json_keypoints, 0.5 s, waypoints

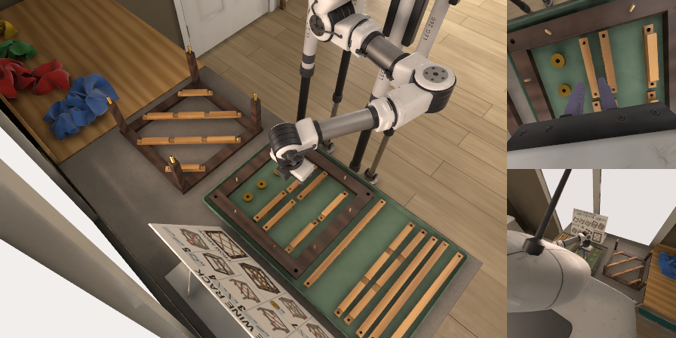R 586 200 61, -26 0 -97, -1 100 0, 25. Base. Camera 1024 527 934, -35 -41 -84, -72 70 -4
{"arm": {"points": [617.5, 199.5, 176.4, 586.6, 176.8, 60.5, 586.3, 222.3, 60.6]}, "base": [0.0, 0.0, 0.000]}

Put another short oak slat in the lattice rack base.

{"arm": {"points": [616.7, 200.4, 136.2, 586.0, 178.1, 20.1, 585.7, 223.3, 20.3]}}
